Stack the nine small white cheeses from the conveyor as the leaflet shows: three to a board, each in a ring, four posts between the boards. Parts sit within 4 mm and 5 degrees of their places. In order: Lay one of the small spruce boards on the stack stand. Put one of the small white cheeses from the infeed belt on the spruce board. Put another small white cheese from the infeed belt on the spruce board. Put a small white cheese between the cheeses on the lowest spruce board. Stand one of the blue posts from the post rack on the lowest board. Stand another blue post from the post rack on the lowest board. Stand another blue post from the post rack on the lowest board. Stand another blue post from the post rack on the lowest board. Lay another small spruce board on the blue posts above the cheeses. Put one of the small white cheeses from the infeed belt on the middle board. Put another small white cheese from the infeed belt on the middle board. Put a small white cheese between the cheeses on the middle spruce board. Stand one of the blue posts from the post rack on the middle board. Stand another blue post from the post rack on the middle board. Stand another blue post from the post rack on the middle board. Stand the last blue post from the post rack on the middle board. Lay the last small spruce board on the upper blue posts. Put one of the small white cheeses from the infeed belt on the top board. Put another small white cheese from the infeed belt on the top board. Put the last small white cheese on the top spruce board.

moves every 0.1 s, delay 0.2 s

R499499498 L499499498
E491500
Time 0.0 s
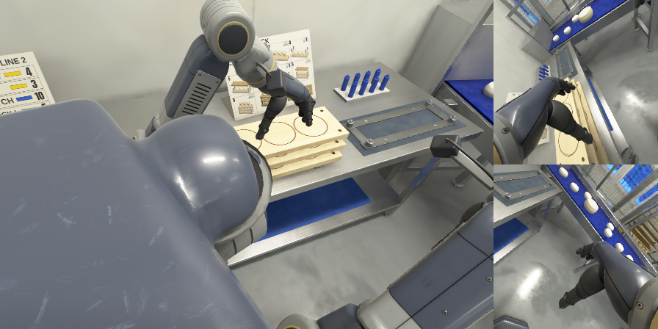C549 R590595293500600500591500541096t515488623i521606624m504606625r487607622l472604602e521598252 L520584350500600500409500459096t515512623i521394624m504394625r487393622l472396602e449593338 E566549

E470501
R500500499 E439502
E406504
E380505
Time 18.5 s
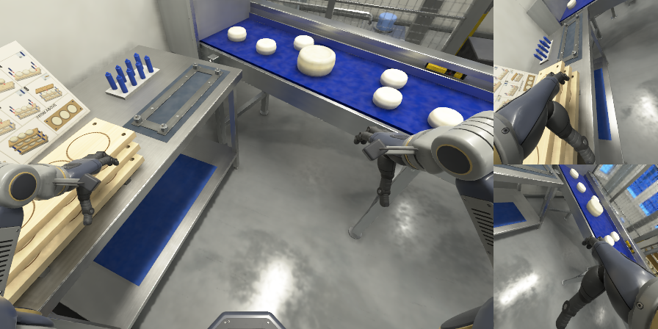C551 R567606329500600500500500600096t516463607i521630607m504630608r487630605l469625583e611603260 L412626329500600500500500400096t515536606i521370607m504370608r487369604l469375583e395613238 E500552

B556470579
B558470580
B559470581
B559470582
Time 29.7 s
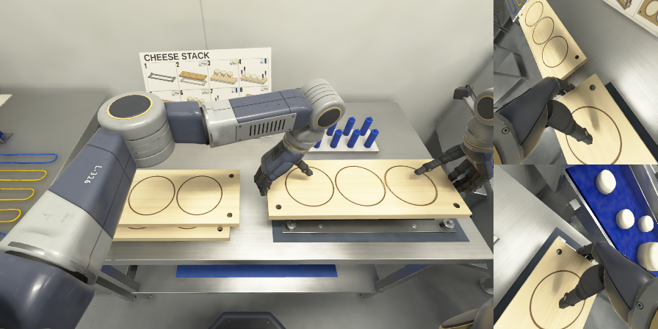C552 R622625338461592498592539499096t515488623i521606624m504606625r488606622l472604602e624561260 L526625338537593498593463502096t515512623i521395624m504394625r488394622l472396602e460565317 E500552

R494522500 L520519496m500516502
R488516500 L514512496r500502500
R485508501r500495501 L512505496
R485503501500499503500 Li500517504
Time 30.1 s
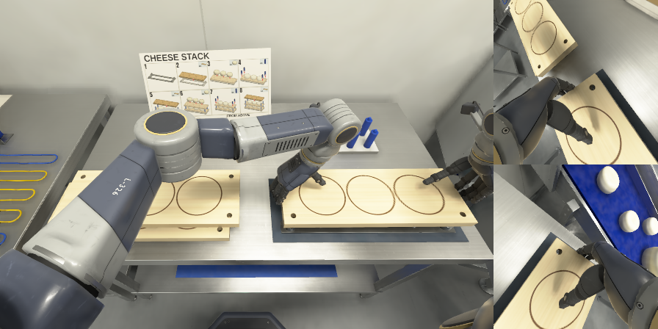C552 R631635337461592498592539499096t515488623i521606624m504606625r488606622l472604602e624566260 L535636337537593498593463503096t515512623i521394624m504394625r487393622l472396602e469570314 E500552

Rr500496501 Lm500516501
Ri499481504
Rr500496501 Lm500516501
hold
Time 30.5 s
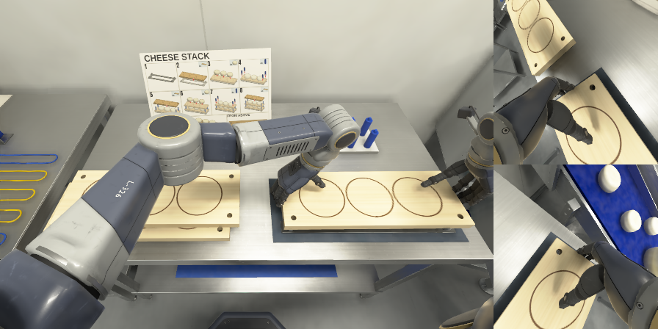C552 R631637337462592498593538499096t515488623i521606624m504606625r488606622l472604602e624567260 L535638337538593498593462502096t515512623i521394624m504393626r487394622l472396602e470571314 E500552

R484504501 L511501497
R484508502r500496500 L511504497i500516504
R485510502 L511505497i500515503
R485509502 L511504497
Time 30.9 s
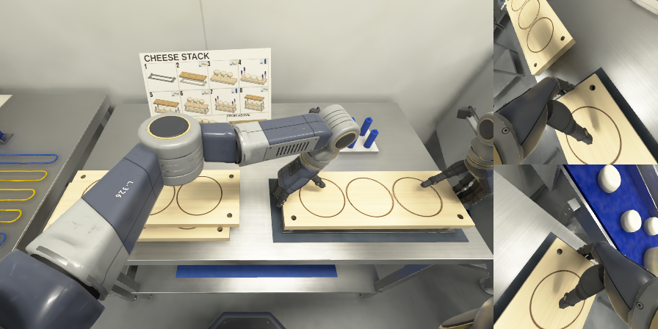C552 R631638337462593498593538499096t515488623i521606624m504607625r487606622l472604602e624567260 L535638338538593499593462502096t515512623i521395624m504394625r487394622l472396602e470571314 E500552

R485508501r500497501 L511504496i499514503e510499498
R485507501m501480501 L511504495500501497500r500501500
R485507501 L511503495i499513503
R485506501e498504506 L511503496
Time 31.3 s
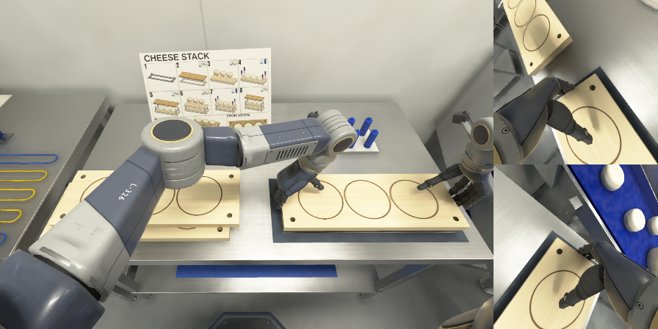C552 R631642338462593498593538499096t515488623i521606624m504607625r487606621l472604602e623569261 L535642338538593498593462502096t515512623i521394624m504394625r487394622l472396602e470572313 E500552

R484504501e498503505 L511501496i500512503
R484504501500499505500r500498501e499502503 L511501496i500511503m500515501
Re499503503
Li500510503
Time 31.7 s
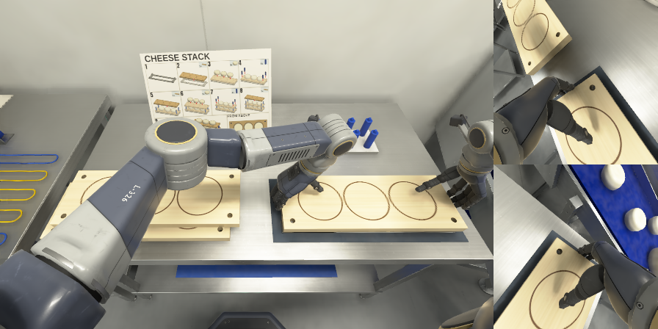C551 R632644338463593498593537499096t515488623i521606624m504606625r487606622l472604602e624570261 L536644338537593499593463502096t515512623i521395624m504394625r487394621l472396602e472573313 E500552

R485504501m500481502 L510501496i500510502
R489504500 L507500496i500509502
R494504499i500482504m500482502r501499501 L503500496m500514501r500500501
R496503499i500484504 L501501497i500508502
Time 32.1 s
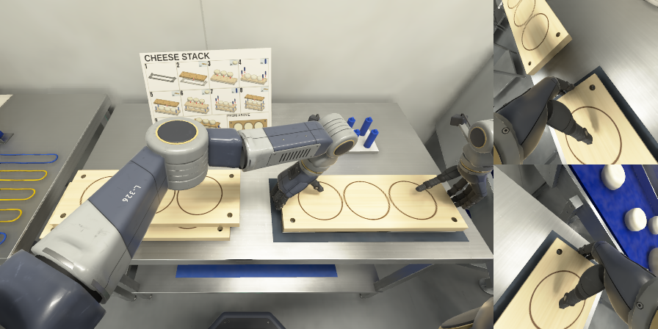C551 R632643338463593498593537499096t515488623i521605624m504606625r487606622l472604602e624569262 L536643338536593499593464502096t515512623i521394624m504394625r487394621l472396602e472573313 E500552

R497503498i500487503m500486501r500502499 L501500497i500505501r500499500
R497503498i500490502m500489501 L501500497i500502500m500509501
R497502498i499493501m500492500 L500500497i500500499m499507501
R497501498i499496500m500495500 L500499497i500498499m499505501
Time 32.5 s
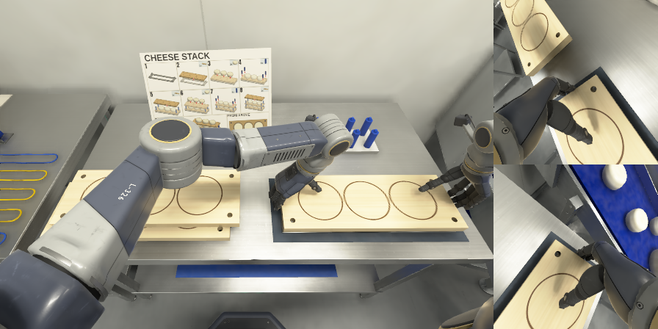C551 R634644338461592497592539500096t515488623i521599626m504599626r488605623l472604602e624570261 L534643338538593499593462502096t515512623i521399626m504399626r488394622l472396602e469573314 E500552

R499501498i499499500m500498500 L499499497i500496498m499503500
R502499498m500501500 L496497497i500494497m499502500
R504495498m500503500 L494494498i500493497m499500500
R503485498i500506499m500507500 L495485499m500497500
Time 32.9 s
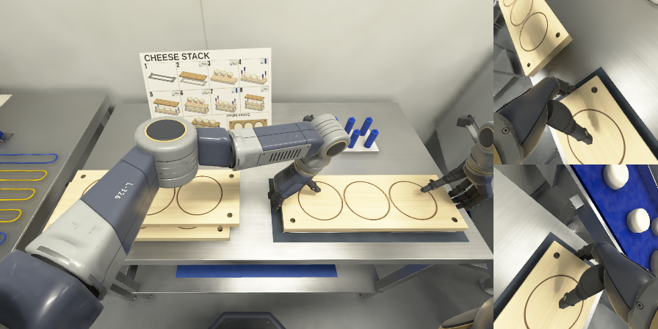C552 R635644337460591497591540500093t515488623i521596627m504595626r488606622l472604602e623570261 L534644337539592498592461501096t515512623i521400626m504401626r487393622l472396602e467573314 E500552

R498477499t500499500i501510498m500510499r500501499l500501499 L495476500t500502499i500493497m501491498r500498499l500498499
R484476500501498499500t500491495i500514494m500517493r500509495l500507495e502487499 L484472505500501500500t500511495i500487494m501486495r500493495l500490493e484485505
R470480501501496499500t500485492i501524487m500518490r500518489l499516487e501488499 L473473510501503500500t500516491i500481490m501479489r500483489l500486489e475484507
R470487501502491498500t503484490i500519488e501493498 L474482510502508501500t500516490i500482488r500486490e479488505
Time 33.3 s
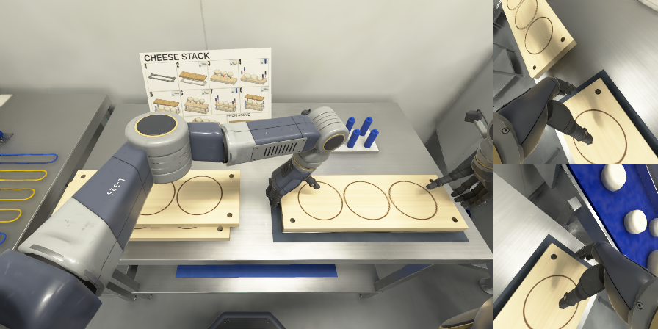C552 R636639337459591497591541500096t515487623i521602626m504602626r488607621l472604602e624568260 L532637337540592498592460502096t515513623i521397625m503398626r487393622l472395602e464571316 E500552

R477493502503486497500t501490494i500513491m500510493r500509493l499510491e501496495 L481492508502514502500t498509494m500489493r500490493e487491503
R481495501504483497500t503494496i500507494m500506496 L484496507503517503500t500503497l499496496e489493502
R480496501504483497500t498498498i500502497r500501499 L483496507504518503500
R477496501503483497500t497500499 L480496508504517503500
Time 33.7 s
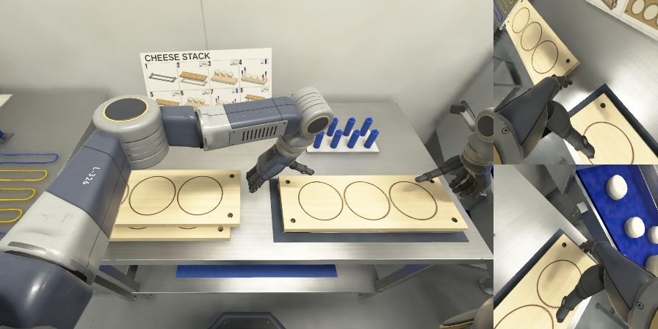C552 R625633338462593495592538514096t517470614i521622615m504621616r488624611l471620590e625564258 L522630342538592495592461489096t515530613i521379615m504377615r487377611l472382591e455565318 E500552

R474496501503483497500t498501500 L477497508503517503500
R472496501504483497500 L476498509503517503500
R471497501504483497500 L476498510504517503500
R471497501504483497500e500496502 L475498510504517503500e478492498
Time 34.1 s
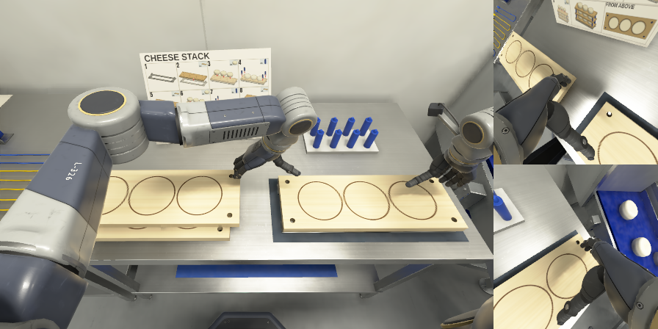C551 R615632339469595490586532539096t515469612i521623612m504624614r487625610l471620589e625564256 L513628346532594491587467463096t515530612i521377612m504376614r487376610l471379589e446563319 E500552

R470496501504483497500 L474498510504517503500e474490497
R469496501503484497500 L473498510504517503500e474491496
R469496501503484497500 L472498511503517503500
R469496502504483497500 L472499511503517503500
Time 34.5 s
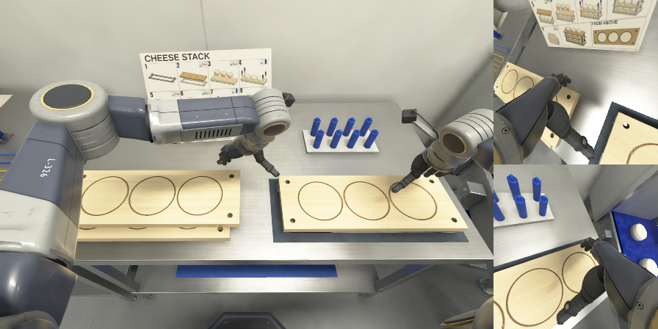C552 R603631340477597489574525563096t515469612i521623612m504624614r487625610l471620589e625562256 L502628350525596489575474439096t515530612i521377612m504376614r487376610l471379589e435559318 E500552

R469497501504483497500 L473499511504516502500
R469497501504483497500 L473498510504516502500
R469496501504483497500e498497511 L473498510504517503500e473493490
R468496501504484497500 L473498510503517503500e476491489
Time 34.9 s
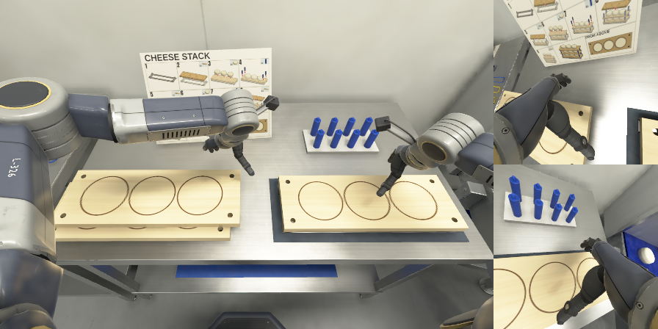C552 R590629341485598489556518581096t515469612i521623612m504624614r487625610l471620589e625563258 L490628356517598488557480420096t515530612i521377612m504376614r487376610l471379589e423557315 E500552

R469496501503484496500 L473498510503517503500
R469497501503483496500 L473499511504517503500
R470497501504483497500 L473499511504517503500
R473497500504485498500e496499512 L473498510504517502500e476495484
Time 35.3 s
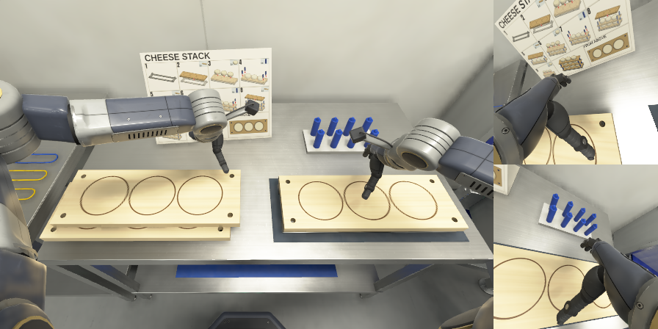C551 R578628342491599491537511592096t515469612i521623612m504624614r487625610l471620589e624562264 L480627360511599489537486408096t515530612i521377612m504376614r487376610l471379589e412554310 E500552

R477497500503488498500 L473498509504516502500
R484498500502491498500 L476499508503515503500
R489499499501494499500 L480499507502513502500
R495499499 L485499505502509501500
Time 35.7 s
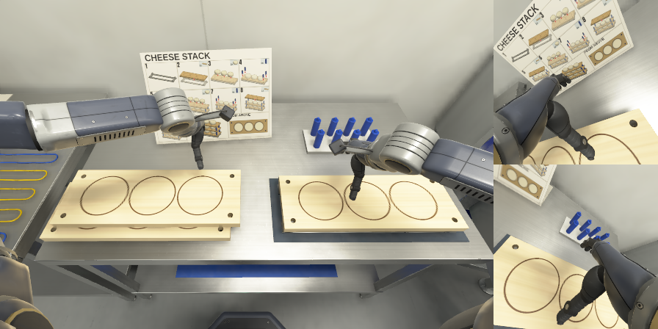C552 R565627343499600496512504599096t515469612i521623612m504624614r487625610l471620589e623561268 L466627366503600494509494401096t515530612i521377612m504376614r487376610l471379589e401552303 E500552

L491499503502505501500
L496499501
L498499500500501500500
hold
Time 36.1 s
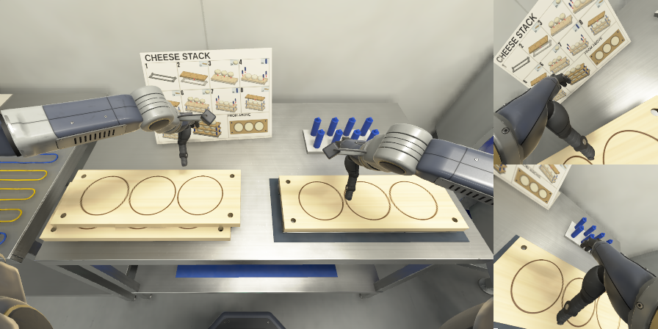C552 R562627343500600496506504600096t515469612i521623612m504624614r487625610l471620589e622561270 L459626369500600496494496400096t515530612i521377612m504376614r487376610l471379589e396553299 E500552

hold
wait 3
R499499500
hold
hold
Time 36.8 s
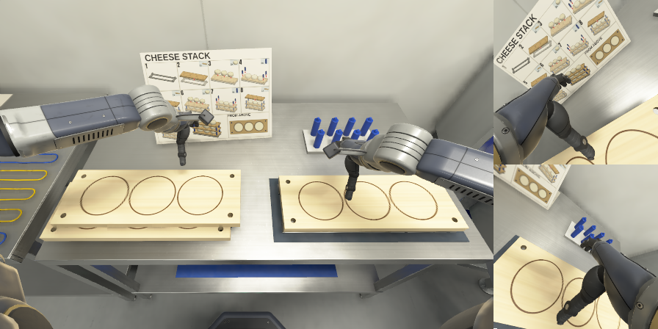C552 R562627343500600496507504600096t515469612i521623612m504624614r487625610l471620589e622561270 L459626369500600496493496400096t515530612i521377612m504376614r487376610l471379589e396553298 E500552

hold
B500499498
B497497490
B492495479
B487493467
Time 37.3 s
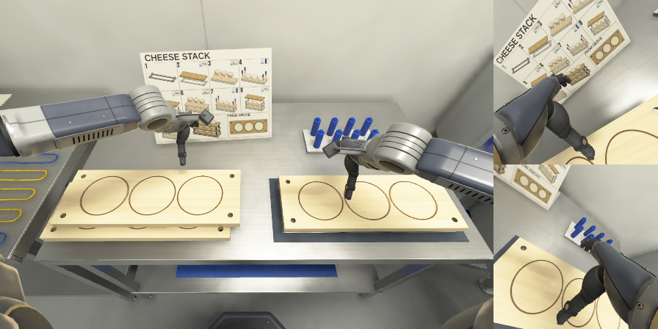C552 R562626343500600496507504600096t515469612i521623612m504624614r487625610l471620589e622561270 L459626369500600496493496400096t515530612i521377612m504376614r487376610l471379589e396553299 E500552

B483490457
L502498497 B480488448
B477486441
B475485434
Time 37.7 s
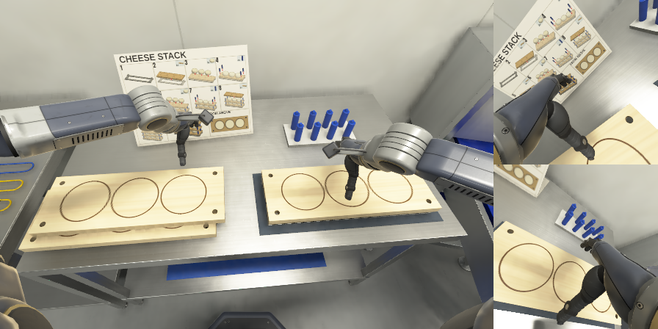C552 R562626343500600496507504600096t515469612i521623612m504624614r487625610l471620589e623561269 L459626369500600496493496400096t515530612i521377612m504376614r487376610l471379589e396553298 E500552

B473484429
B472484425
B471484424
B470484424
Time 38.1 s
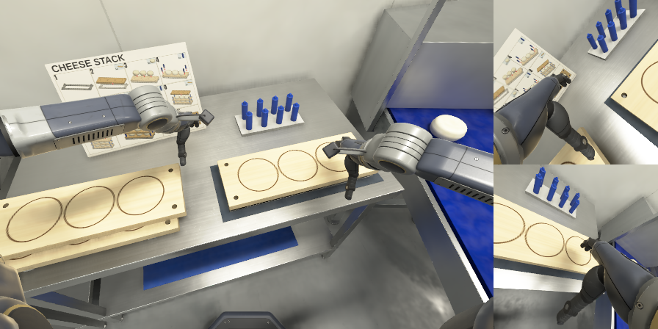C552 R562627343500600496507504600096t515469612i521623612m504624614r487625610l471620589e624561265 L459626369500600496493496400096t515530612i521377612m504376614r487376610l471379589e399553299 E500552

B471484426
B473484430
B475485435
B478487441
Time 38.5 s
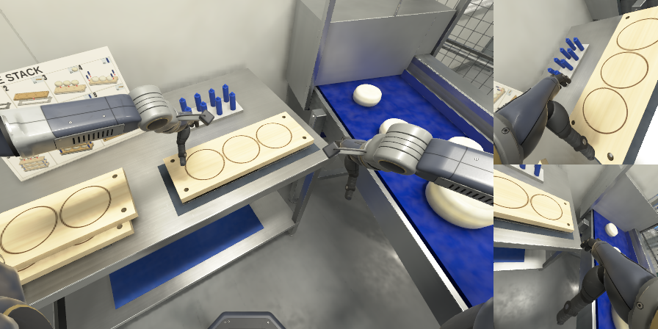C552 R562627343500600497507504600096t515469612i521623612m504624614r487625610l471620589e622561270 L459626369500600496493496400096t515530612i521377612m504376614r487376610l471379589e395553298 E500552

B481489449
B485491459
B489493469
B493495480
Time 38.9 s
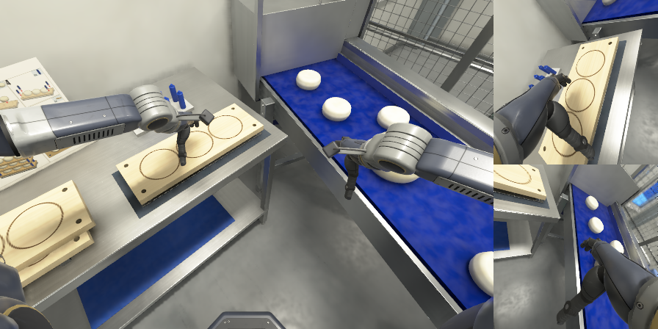C551 R562627344499600497507503600096t515469612i521623612m504624614r487625610l471620589e621562271 L459626369500600496493496400096t515530612i521377612m504376614r487376610l471379589e395553299 E500552

B496497491
B498496494
B498489487
B496480476
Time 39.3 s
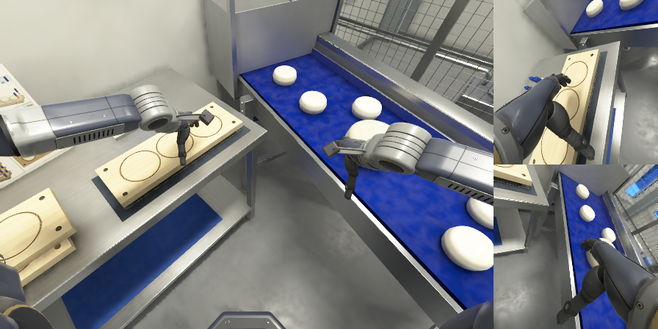C551 R562627344500600497507503600096t515469612i521623612m504624614r487625610l471620589e622562271 L459626370500600496493496400096t515530612i521377612m504376614r487376610l471379589e395553299 E500552

B493471465
B490463455
B488455446
B486450439
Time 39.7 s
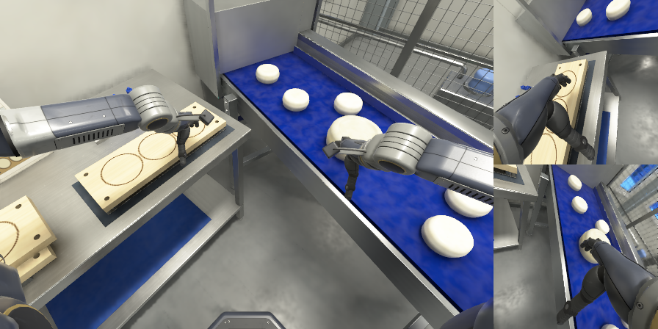C552 R563626343500600496507504600096t515469612i521623612m504624614r487625610l471620589e624561269 L460627369501600496493496400096t515530612i521377612m504376614r487376610l471379589e398553298 E500552

B484445433
B483442428
B483440425
B482439424
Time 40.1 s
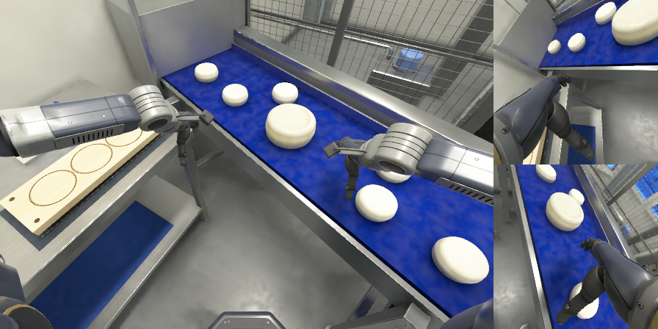C552 R562627343500600496507504600096t515469612i521623612m504624614r487625610l471620589e623561269 L459626369500600496493496400096t515530612i521377612m504376614r487376610l471379589e396553298 E500552

B482439424
B483440426
B484443431
B485448436
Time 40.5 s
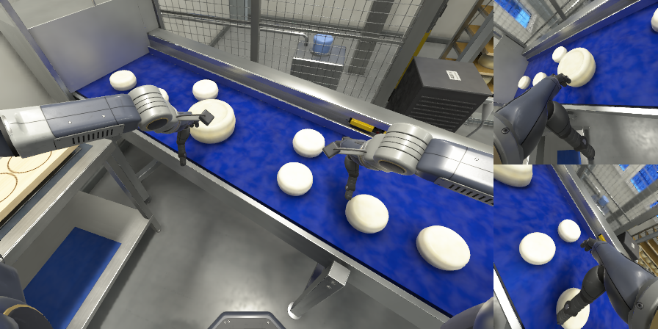C552 R562627343500600496507504600096t515469612i521623612m504624614r487625610l471620589e622561269 L459626369500600496493496400096t515530612i521377612m504376614r487376610l471379589e395553298 E500552

B487454443
B489460451
B491468460
B494476470
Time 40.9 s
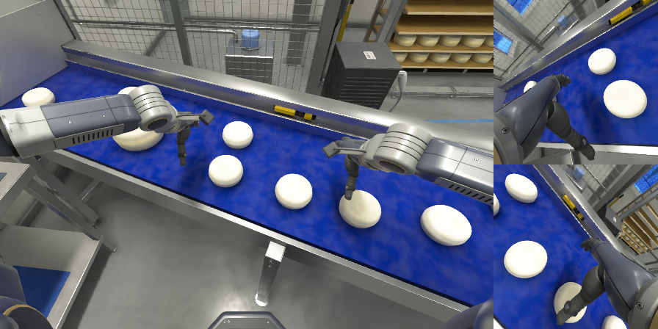C552 R561627343499600496507504600096t515469612i521623612m504624614r487625610l471620589e621561270 L458626369499600496493496400096t515530612i521377612m504376614r487376610l471379589e394553298 E500552

B497485481
B499493492
hold
hold
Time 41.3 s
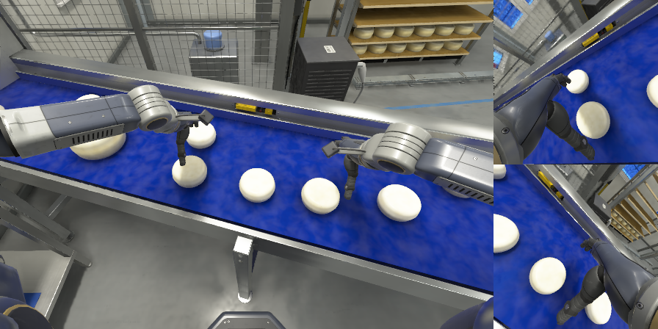C551 R561627344499600497507503600096t515469612i521623612m504624614r487625610l471620589e621562271 L458626369499600496493496400096t515530612i521377612m504376614r487376610l471379589e394553299 E500552

hold
hold
hold
hold
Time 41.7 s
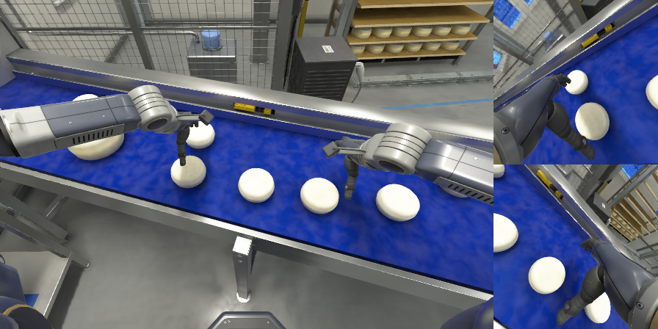C552 R562626343500600496507504600096t515469612i521623612m504624614r487625610l471620589e623562270 L459627369500600496493496400096t515530612i521377612m504376614r487376610l471379589e396553298 E500552

hold
hold
R495505499 L495505497
R490511499500499500500 L491512495500499500500
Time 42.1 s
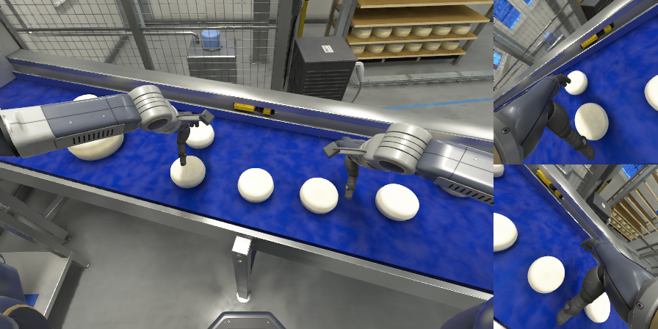C552 R562627343500600496507504600096t515469612i521623612m504624614r487625610l471620589e622561270 L459626369500600496493496400096t515530612i521377612m504376614r487376610l471379589e396553299 E500552

R486517500500498500500 L488518495500497500500
R484521500500497500500 L486521495
R487521499 L489522495e496512497
R492520499 L493520496501499500500e498509499
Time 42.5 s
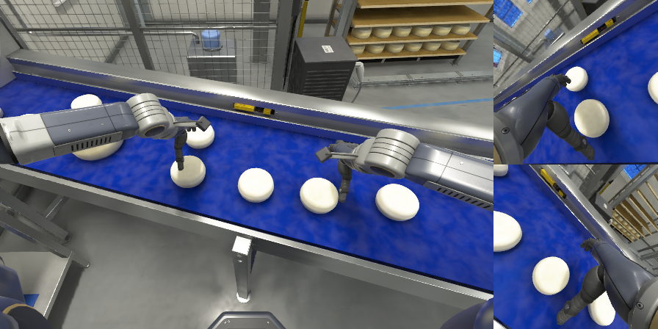C551 R558631344500600496505504600096t515469612i521623612m504624614r487625610l471620589e621565273 L456631368500600496495496400096t515530612i521377612m504376614r487376610l471379589e394556297 E500552

R496515499 L496515498
R499510499e498506502 L499510498500500500500
R500505499e499499502 L500505499
Re498501502
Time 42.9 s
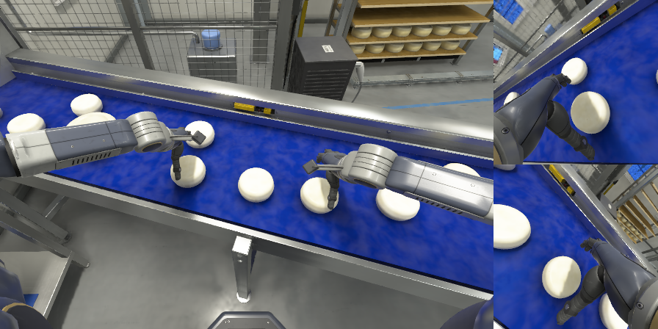C552 R554640344500600496503504600096t515469612i521623612m504624614r487625610l471620589e619571276 L452640367500600497497497400096t515530612i521377612m504376614r487376610l471379589e393560296 E500552

hold
hold
hold
hold
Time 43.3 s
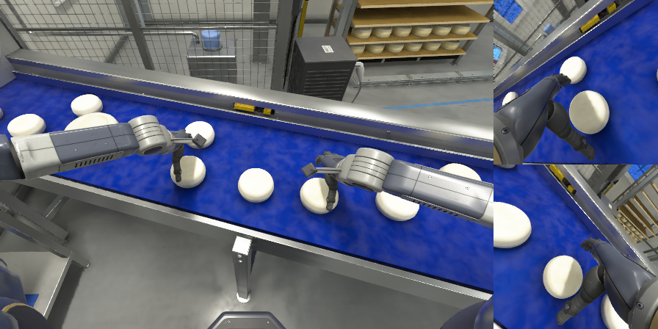C552 R554642344500600496503504600096t515469612i521623612m504624614r487625610l471620589e618572276 L452642367500600497496497400096t515530612i521377612m504376614r487376610l471379589e393561296 E500552

hold
R501499498
hold
R500499499
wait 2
R500507499 L500507499
R500516499 L500515498
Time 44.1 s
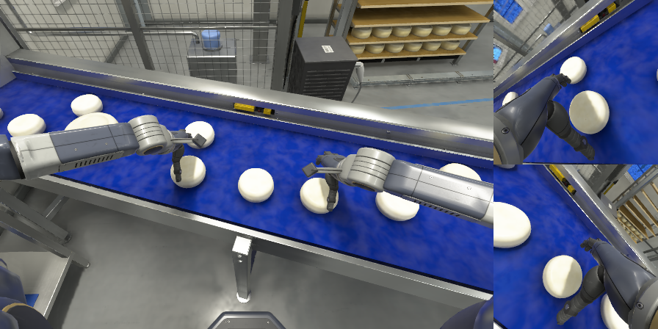C552 R554641344500600496503504600096t515469612i521623612m504624614r487625610l471620589e618572276 L452642367500600497496497400096t515530612i521377612m504376614r487376610l471379589e393561296 E500552

R500522499 L500522498
R499526498e496514501 L500526498
R499526498e495515501 L501526497
R499524498e496515499 L501523498
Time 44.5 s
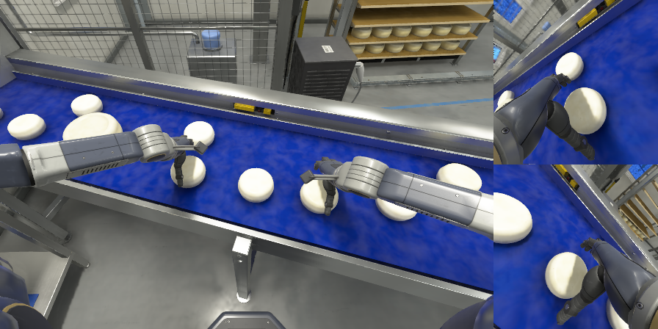C552 R554649344500600496504504600096t515469612i521624612m504624614r487625610l471620589e618576276 L452649367500600497496497400096t515530612i521377612m504376614r487376610l471379589e393565296 E500552

R500518498e496512499 L500517498
R500511499e497508500 L500512498
R500505499e498504501 L500505499
Re499501501
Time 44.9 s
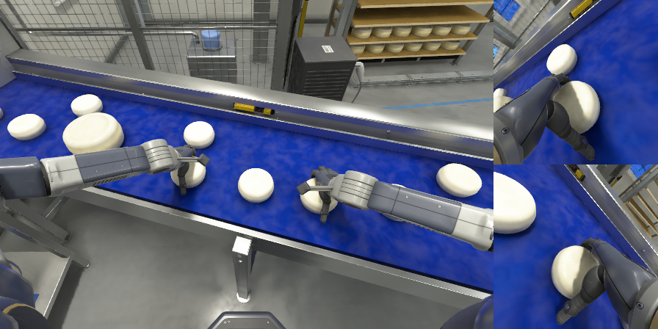C552 R554659343500600496503504600096t515469612i521623612m504624614r487625610l471620589e616582275 L453659366500600497496497400096t515530612i521377612m504376614r487376610l471379589e395573296 E500552

hold
Rt500504503i500497503m500496504r500496503l501496504 Lt500496502i500503503m500505503r500504503l501504504
Rt500510506i500489508m500488508r500488509l501489510 Lt500491506i500511508m500513508r500512508l501511510
Rt500511507i500489508m500487508r500488508l501489510 Lt500489507i500512509m500512509r500512508l501511510
Rt500509505i500494504m500487508r500488508l500489509 Li500500499m500512508r500511507l500511509
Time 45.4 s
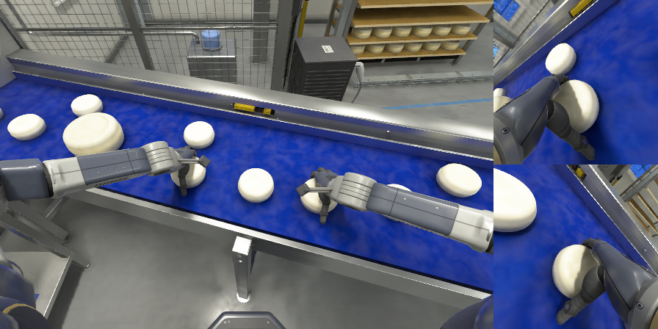C552 R554660343500600496503504600096t515470613i521623613m504624614r488624610l471620590e616583275 L453660366500600497496497400096t515530612i521377613m504377614r487376611l471380590e395574297 E500552

Rt500504502i500502497m500488504r500487505l500490506 Lt500498501m500512504r500511505l500509506
Rt500498498i500494502m500500499r500496502l500498501 Lt500508495i500499498m500504501r500508503l500509506
Rt500506501i500487505m500498498 Lt500498500i500513507m500504500r500503501l500502501
Rt501520505i500482507m500495500 Lt501484505i500520509m500506500
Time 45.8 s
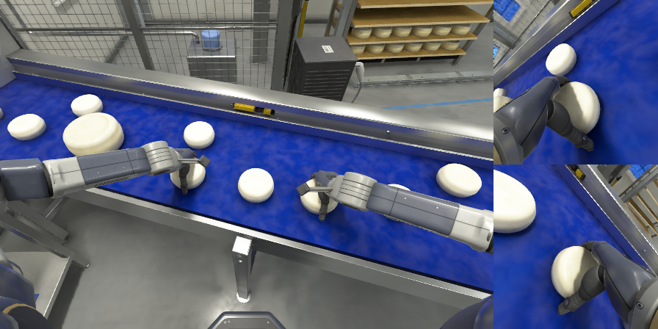C552 R554659344500600497503503600096t515480619i521617618m504611623r488611620l472606601e616583275 L453659366500600497496497400096t515520619i521382617m504389624r487389619l472393600e395573296 E500552

Rt501524506i499484505m500492501 Lt501472509i499523508m500509501r500499500l500497498
Rt502522505i499483506m500491503r500496501l499502499 Lm500510501
Rt502523504i499479507m500488504l499499501 Lt501477504i499518505m500512502r500502500l500498499
Rr500493502 L500501499t501475504i499520507m500515502r500505500l499500500
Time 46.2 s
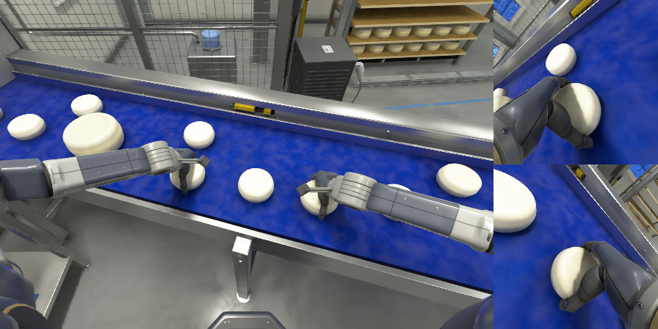C551 R554659343500600496503504600096t515488621i521610620m504608622r488608621l473603603e616583275 L453659366500600497496497400096t515516620i521391621m504393624r487394621l472400604e395573297 E500552

R500500499t500523503 L500500499i499521507m500516503
R500492499i499477506m500490501r500496501 L500492500t501478503i499525507m500517502r500506501
R500482499 L500482499
R499472500e504483504 L501471500t498478503m501515501r501505501l501500500e498480502
